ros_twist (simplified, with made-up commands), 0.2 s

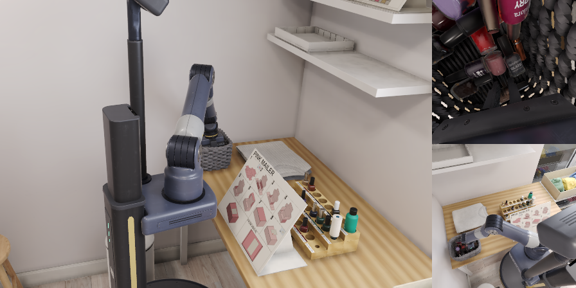R 396 404 34, 12 -12 -99, 96 -23 15, 19. Base. Camera -482 -1271 1034, 42 80 -44, 89 -45 4

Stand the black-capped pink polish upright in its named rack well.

twist: {linear: {x: 0.002, y: -0.003, z: -0.019}, angular: {x: 0.00, y: 0.00, z: 0.00}}
gripper: {position: 0.019}
cmd_vel: {linear: {x: 0.000, y: 0.000}, angular: {z: 0.00}}
